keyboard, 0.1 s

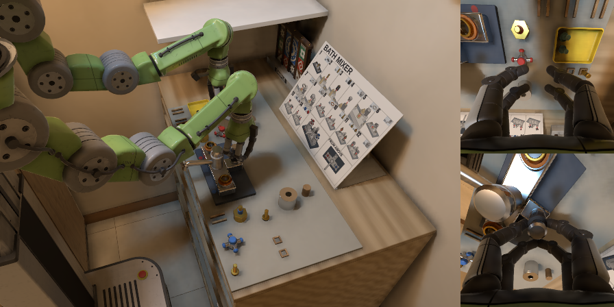R 29 804 771, 0 100 0, 56 0 83, 24, tips 18 -19 146, 18 21 146, -18 6 141, -18 -5 141. L -38 771 988, 0 100 0, -32 0 95, 27, tips 19 22 146, 18 -22 147, -18 -21 146, -18 21 146. Base. Camera 896, 0 72 69, 100 0 0

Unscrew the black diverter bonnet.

R> d1 r1 w3 q9 x15 thumb 0 -1 2 index 0 3 2 middle 0 3 3 ring 0 -3 3 L> x1
